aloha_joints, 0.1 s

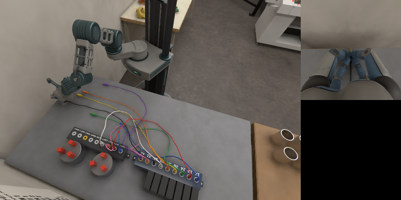R joints 28 -57 44 98 51 31 -158, 645 -103 37, 25 -62 -74, -85 22 -47, 9, tips 0 -13 157, 13 0 157, 0 15 159, -15 0 159. Torso joints 588. Base. Camera 672 662 806, -42 -36 -83, -67 74 2
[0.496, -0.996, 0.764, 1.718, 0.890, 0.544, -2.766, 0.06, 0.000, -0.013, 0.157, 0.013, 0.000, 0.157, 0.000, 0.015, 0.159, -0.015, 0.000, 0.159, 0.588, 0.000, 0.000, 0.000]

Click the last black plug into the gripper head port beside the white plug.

[0.487, -0.990, 0.725, 1.720, 0.909, 0.569, -2.797, 0.00, 0.000, -0.013, 0.157, 0.013, 0.000, 0.158, 0.000, 0.008, 0.155, -0.007, 0.000, 0.155, 0.588, 0.000, 0.000, 0.000]
